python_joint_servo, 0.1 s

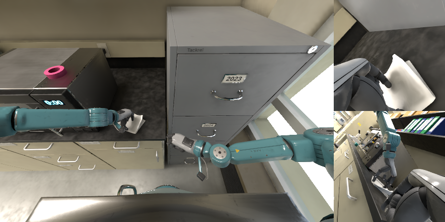R joints 59 47 -110 124 -47 -30 99, 329 -15 943, 30 48 -82, 43 70 57, 0, tips 21 44 81, 17 48 125, 6 43 75. L joints 82 52 -114 112 28 -43 74, 461 205 915, 1 -1 -100, -95 31 -1, 32, tips 15 -14 124, 15 -79 125, 7 -43 74. Torso joints 398. Camera 116 -1 1449, 63 -1 -78, -2 -100 0
right.servo_j([1.022, 0.826, -1.924, 2.163, -0.817, -0.532, 1.729])
right.gripper.move(0.000)
right.move_thumb(0.021, 0.044, 0.081)
right.move_index(0.017, 0.048, 0.125)
right.move_middle(0.006, 0.043, 0.075)
left.servo_j([1.435, 0.914, -1.989, 1.950, 0.493, -0.755, 1.288])
left.gripper.move(0.032)
left.move_thumb(0.015, -0.014, 0.124)
left.move_index(0.015, -0.079, 0.125)
left.move_middle(0.007, -0.043, 0.074)
torso.move(0.398)

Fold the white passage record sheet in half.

right.servo_j([1.024, 0.825, -1.924, 2.163, -0.814, -0.532, 1.729])
right.move_thumb(0.021, 0.045, 0.081)
right.move_middle(0.006, 0.044, 0.075)
left.servo_j([1.452, 0.908, -2.016, 1.950, 0.484, -0.749, 1.310])
left.move_thumb(0.015, -0.015, 0.124)
